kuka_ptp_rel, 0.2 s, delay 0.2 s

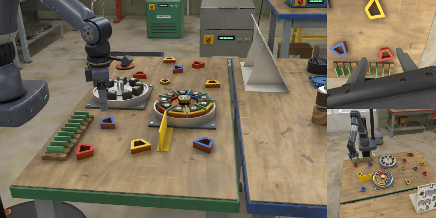R joints 20 36 86 0 58 -37, 488 -160 181, -1 -1 -100, 29 -96 0, 65. Torso joints 590. Base. Camera 804 -1153 641, -12 89 -43, 99 12 -3

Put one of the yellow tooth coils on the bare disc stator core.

PTP_REL {A1 -2.17, A2 6.86, A3 -5.73, A4 -0.38, A5 -1.09, A6 -1.57}
